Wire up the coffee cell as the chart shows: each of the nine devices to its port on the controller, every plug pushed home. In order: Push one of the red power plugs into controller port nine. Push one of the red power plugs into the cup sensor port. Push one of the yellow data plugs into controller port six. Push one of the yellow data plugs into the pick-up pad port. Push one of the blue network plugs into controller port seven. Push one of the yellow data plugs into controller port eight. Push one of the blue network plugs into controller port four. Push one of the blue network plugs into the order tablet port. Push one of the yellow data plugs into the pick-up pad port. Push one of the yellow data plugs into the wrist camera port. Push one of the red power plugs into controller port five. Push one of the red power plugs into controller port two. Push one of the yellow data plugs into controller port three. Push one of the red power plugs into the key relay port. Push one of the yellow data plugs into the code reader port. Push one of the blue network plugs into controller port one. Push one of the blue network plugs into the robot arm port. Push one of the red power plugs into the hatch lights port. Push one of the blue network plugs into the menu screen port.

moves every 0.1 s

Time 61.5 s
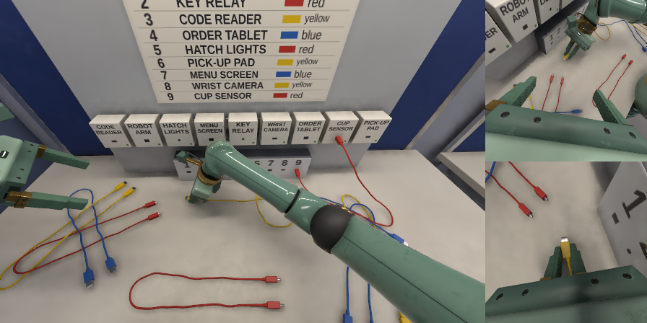C544 R463623335450587505509500600016e549587293 L421575312556577532550500413110e364540227 E497544

R501487492500504500500
R503484490500505500500
R506483490500507500500
R512483490500510500500
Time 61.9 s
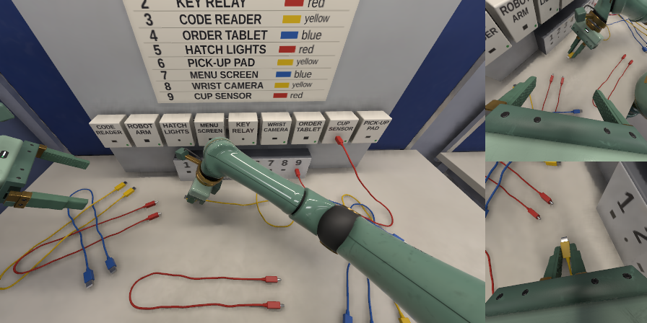C544 R464616331451587510518499598016e552588293 L421575312556577532550500413110e364540227 E497544

R517484491499513500500
R523484492499515500500
R527484493499516500500
R529484494500517500500
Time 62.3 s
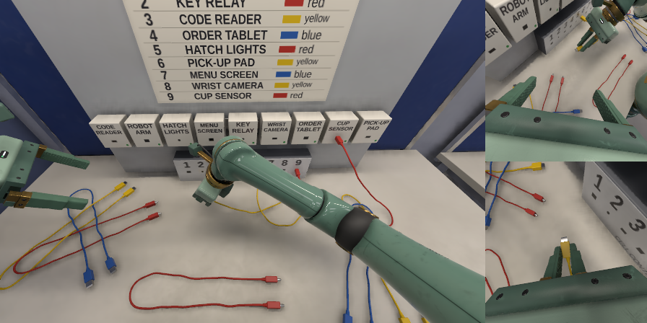C544 R474609328454586520540500592016e561589293 L421575312556577532550500413110e364540227 E497544

R529484494499517500500e520502499
R529484493499517500500
R529485493499517500500
R530484493500517500500
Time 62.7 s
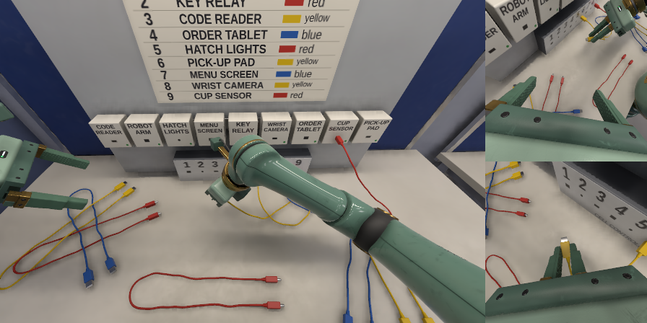C544 R486603325459586531561501579016e570590292 L421575312556577532550500413110e364540227 E497544

R530484493500517499500
R532485494499517499500
R534486495499516500500
R538486498499515500500e527488501
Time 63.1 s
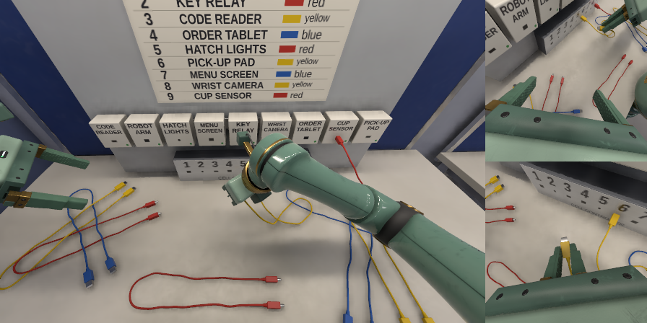C544 R500596322468586539578501562016e579585294 L421575312556576532550500413110e364540227 E497544

R542487501500515500500
R545487504500514499500
R547487505499514499500
R548488505499513500500e536483492
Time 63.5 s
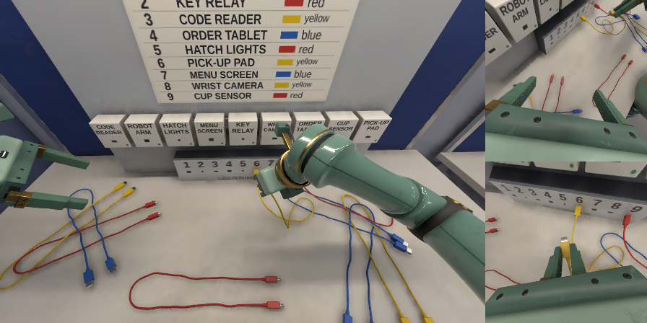C544 R519591324476586545590501544016e594579293 L421575312556577532550500413110e364540227 E497544

R549488506500513500500
R549488506500513499500
R548488506499514499500e534482485
R549488505499514500500
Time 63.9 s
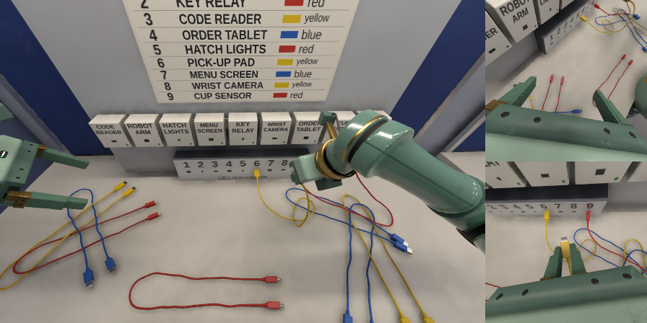C544 R540586326486586548596501526016e609572286 L421575312556577532550500413110e364540227 E497544

R548487505500513500500
R547488505500512499500
R547489506500512499500e526486476
R545491508500509500500
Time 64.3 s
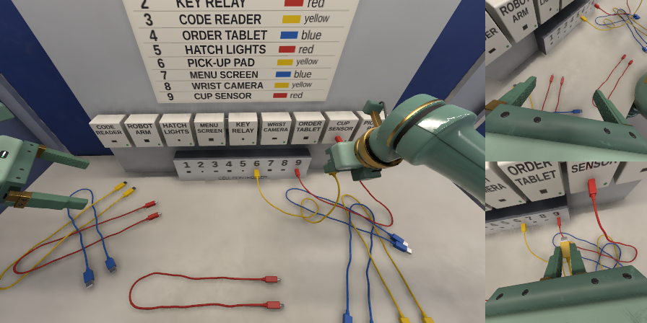C544 R560581329494586550600501509016e622565277 L421575312556576532550500413110e364540227 E497544

R543494511500507500500
R540496513
R537498515e512497481
R536499515
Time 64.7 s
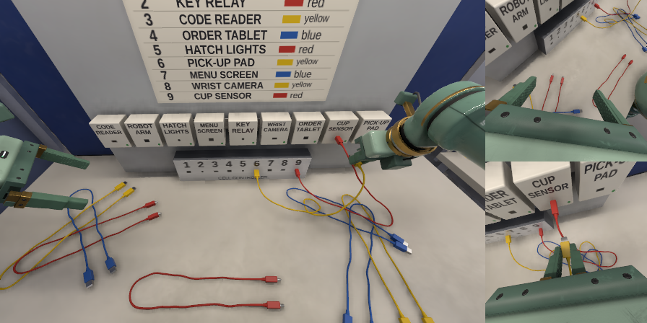C544 R576580335496587550600502505016e630562267 L421575312556577532550500413110e364539227 E497544

R535499516
R535498516
R532499516
R527499516
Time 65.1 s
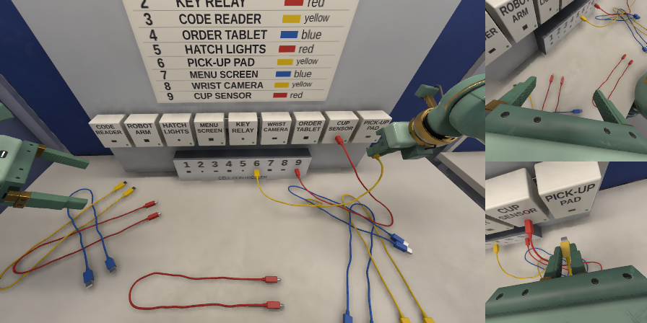C544 R591579342496587550600502505016e633560261 L421574312556577532550500413110e364540227 E497544

R519499516e496506504
R511500516
R505501516
R501500515
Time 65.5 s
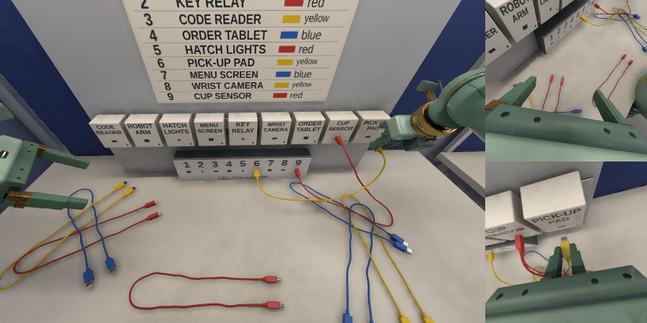C544 R595580349496587550600501505016e631563264 L421575312556577532550500413110e364540227 E497544

R500500512
R500499508
R500499505
hold
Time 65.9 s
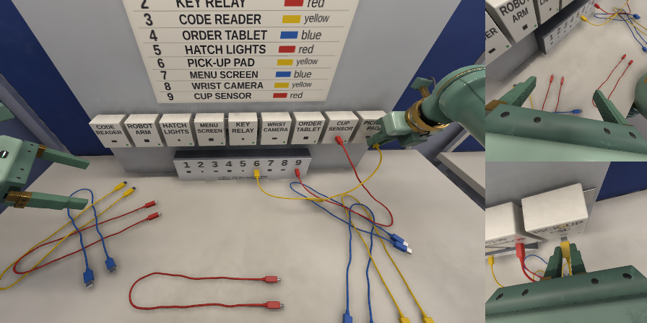C544 R595580352496586550600501505016e628565267 L421575312556577532550500413110e364540227 E497544

hold
hold
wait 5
R500499501499501500500
R500499502499502499500
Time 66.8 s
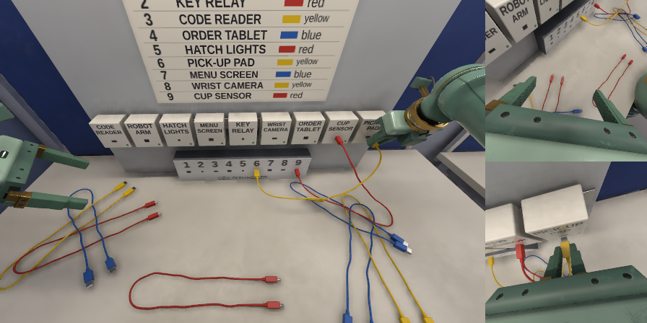C544 R595580353497587549600501504016e628565268 L421575312556577532550500413110e364540227 E497544

R500499502
R500499502
R500499502
R500499503
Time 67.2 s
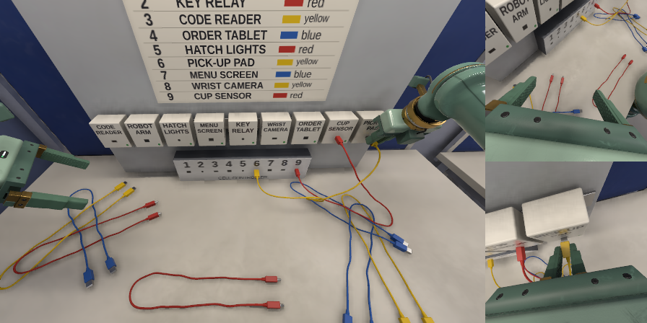C544 R595579354498587549600500503016e627565270 L421575312556577532550500413110e364540227 E497544

hold
hold
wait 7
R500500502
R500500504
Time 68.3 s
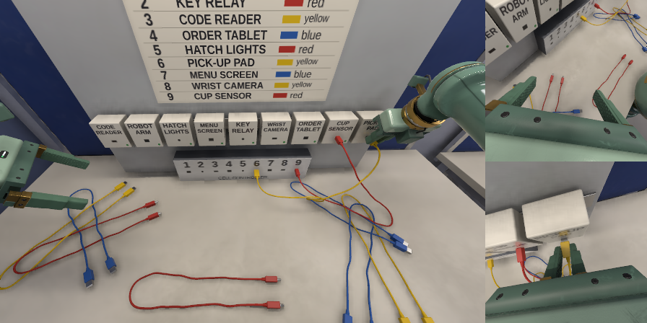C544 R595579354498587549600500503016e627565270 L421575312556577532550500413110e364540227 E497544

R500500505
R500500506
R500500506
R500500507
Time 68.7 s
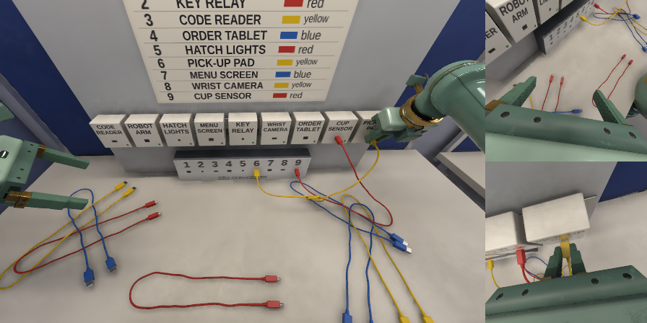C544 R595579355498587549600500503016e626565272 L421575312556577532550501413110e364540227 E497544

hold
R500500504
hold
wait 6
R500500502
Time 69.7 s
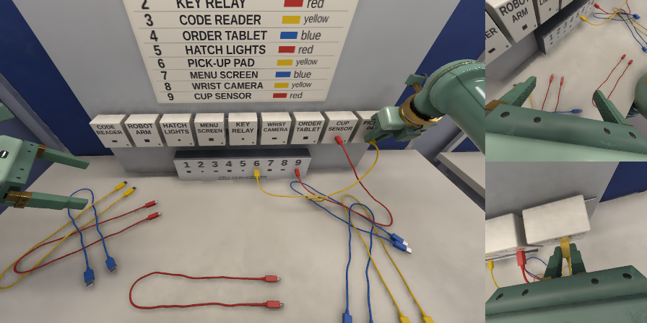C544 R595579356498587548600500503016e626565272 L421575312556577532550501413110e364540228 E497544

R500500501
R500500499
hold
R500500499
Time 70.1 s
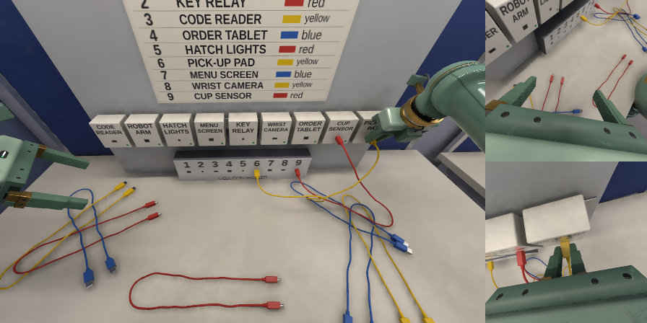C544 R595579355498587550600500503016e626565271 L421575312556577532550500413110e364540227 E497544

hold
hold
R500499499500500500515
hold
hold
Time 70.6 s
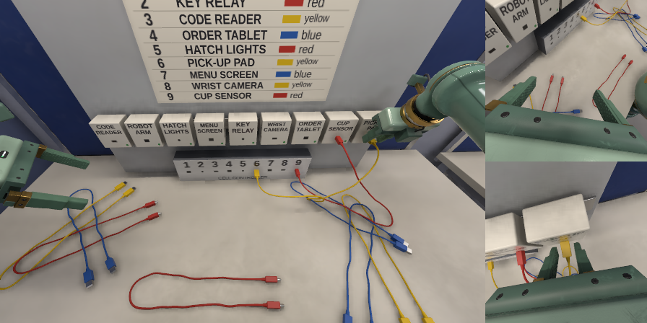C544 R595579355498587550600500503031e626565271 L421575312556577532550500413110e364540227 E497544

R500500499
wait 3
R500496498
R500492495500499500500
R500486491500497500500
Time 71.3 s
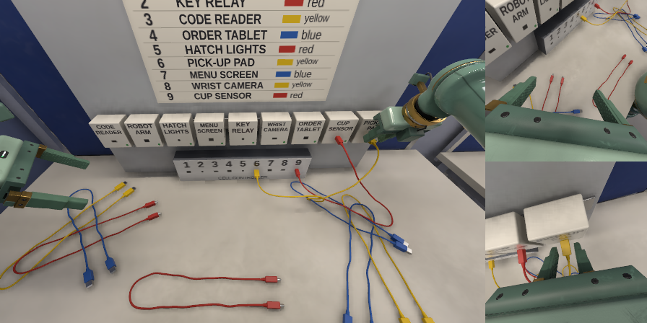C544 R595578354498587550600500504031e627564270 L421575312556577532550500413110e364540227 E497544

R499482488500495500500
R498483486500492500500
R496487484499489500500
R493494482499485500500
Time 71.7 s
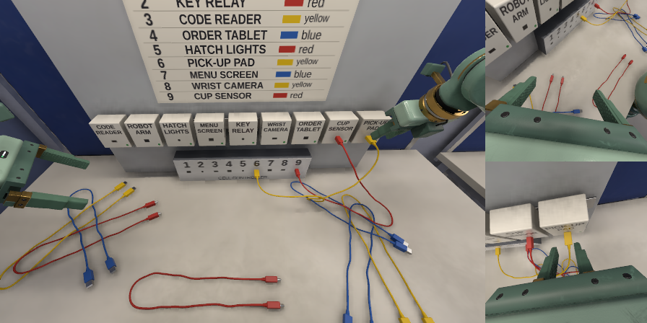C544 R594571348492587549599500515031e630560267 L421575312556577532550500413110e364540227 E497544

R491499480500483501500e507501485
R490502479500481501500
R490502478500480500500
R490502479500481500500
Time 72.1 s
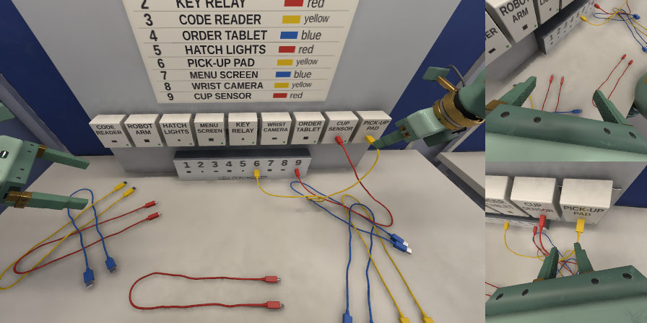C544 R590572340479587545591500541031e633560260 L421575312556577532550500413110e364540227 E497544

R490502479500481500500
R490503478499480500500
R490502477499481500500e504500488
R490502477500481500500
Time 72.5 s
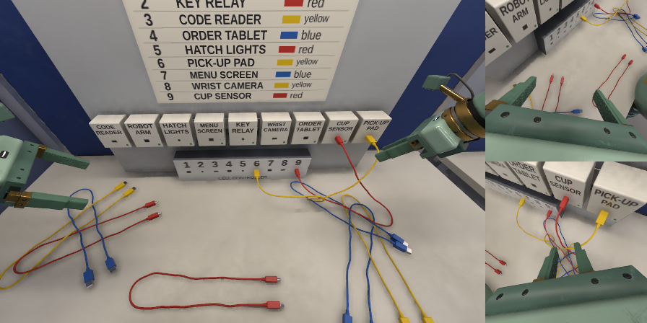C544 R586573330468587537576500565031e636559255 L421575312556577532550500413110e364540227 E497544

R491503478500481501500
R491503478499481501500
R491502477499481500500
R491502478500481500500e501503495
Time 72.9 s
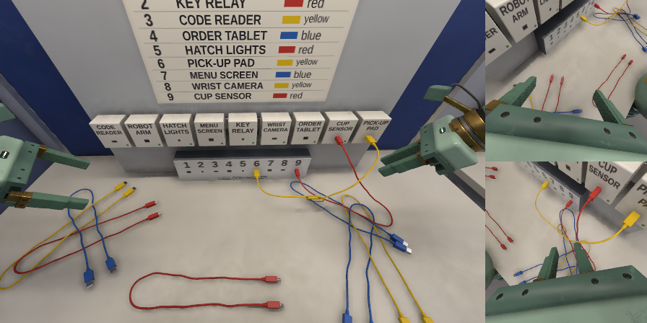C544 R582574321458587527555501584031e637559250 L421575312556577532550500413110e364540227 E497544

R491503477500480500500
R490505477500481500500
R490507477500481500500
R490511477499481500500e498510498
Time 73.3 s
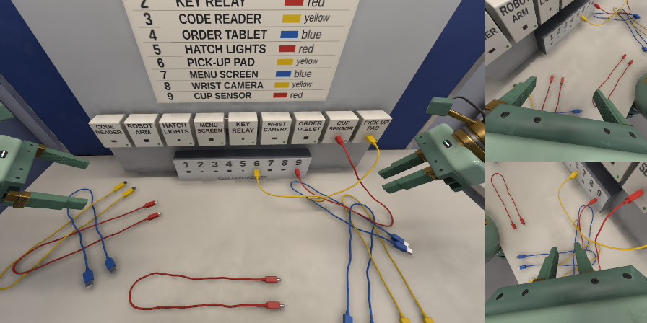C544 R577576311452587514528500596031e637560248 L421574312556577532550500413110e364540227 E497544

R489514477499481500500
R488515477500481500500
R489515476500480500500
R490515475500480500500
